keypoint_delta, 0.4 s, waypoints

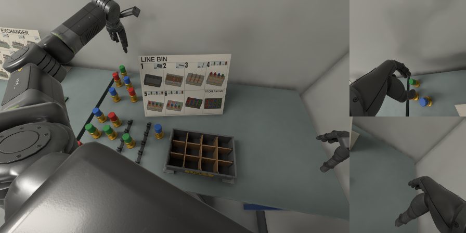R 494 450 159, 0 100 0, 46 0 89, 96, tips 15 -12 123, 21 106 124, 4 106 125, -13 107 122, -28 104 102. L -252 388 687, 1 100 -3, 27 -3 -96, 41, tips 15 -19 125, 23 -75 125, 7 -75 126, -10 -40 66, -21 -39 59. Base. Head 28 56. Camera 1476, 0 83 56, 100 0 0

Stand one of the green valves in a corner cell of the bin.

R500500501500500499500500499 L429615544516502516478498497t500500500r500499499l500500500 B500500500
